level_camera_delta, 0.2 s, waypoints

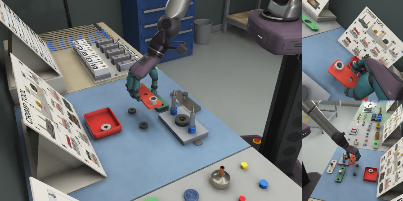R -38 502 777, 0 100 0, -82 0 -57, 45, tips 16 15 125, 21 76 125, 4 74 126, -13 72 122, -28 70 109. Camera 1401, -2 56 83, 100 4 0

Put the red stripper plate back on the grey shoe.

R544475487500500500485t501527494i500486497m500491498r500496499l500500500
